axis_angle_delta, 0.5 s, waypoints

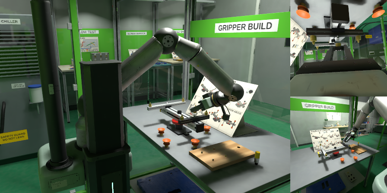R 25 -501 165, 82 22 -53, -26 96 0, 33. Base. Camera -831 186 518, 87 -42 -26, -44 -90 -1

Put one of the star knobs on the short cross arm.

position: 0.1 0.0 -1.1; rotation: 0.62 -0.73 0.29 0.4; gripper: 2.3
base: 0.0 0.0 0.0
